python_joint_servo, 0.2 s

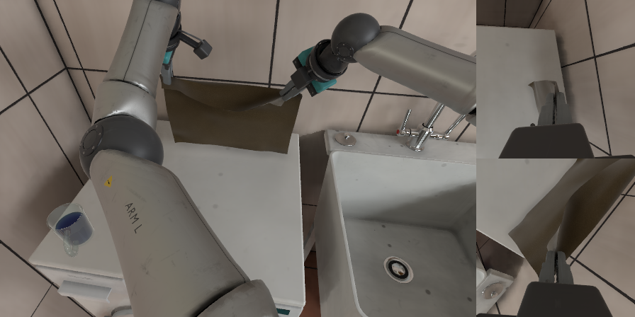R joints 95 -6 -82 53 70 -62 -72, 590 177 245, 55 36 -75, 51 57 64, 3. L joints 84 47 -48 55 48 -86 86, 591 464 262, 48 25 -84, 87 -8 48, 3. Torso joints 257. Camera 30 215 553, 72 10 -69, 14 -99 1
right.servo_j([1.655, -0.108, -1.436, 0.929, 1.218, -1.085, -1.251])
right.gripper.move(0.003)
left.servo_j([1.462, 0.822, -0.843, 0.951, 0.843, -1.508, 1.494])
left.gripper.move(0.003)
torso.move(0.257)

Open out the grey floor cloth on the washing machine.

right.servo_j([1.653, -0.106, -1.438, 0.933, 1.210, -1.077, -1.249])
right.gripper.move(0.005)
left.servo_j([1.459, 0.824, -0.842, 0.957, 0.841, -1.501, 1.498])
left.gripper.move(0.000)
